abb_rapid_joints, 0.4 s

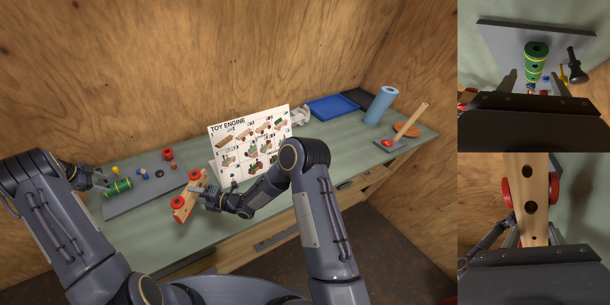R joints -19 72 0 104 -55 -57 89, 449 184 102, 27 94 -21, -7 -20 -98, 56. L joints 41 50 -24 57 37 73 57, 470 570 96, 30 -41 -86, 81 59 0, 70. Torso joints 595. Base. Camera 54 10 769, 69 6 -72, 9 -100 0
T_ROB_R: MoveAbsJ [-19.1,72.0,-0.5,103.8,-55.2,-56.8,88.8], vmax, fine, tool0;
T_ROB_R: g_MoveTo 56.0;
T_ROB_L: MoveAbsJ [40.8,49.8,-23.7,57.3,36.8,72.7,56.9], vmax, fine, tool0;
T_ROB_L: g_MoveTo 69.7;
Set_torso [594.6];
Set_base [0.0,0.0,0.0];

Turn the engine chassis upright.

T_ROB_R: MoveAbsJ [-26.6,65.6,0.5,106.9,-41.8,-40.7,92.4], vmax, fine, tool0;
T_ROB_R: g_MoveTo 46.0;
Set_base [0.1,0.0,0.0];
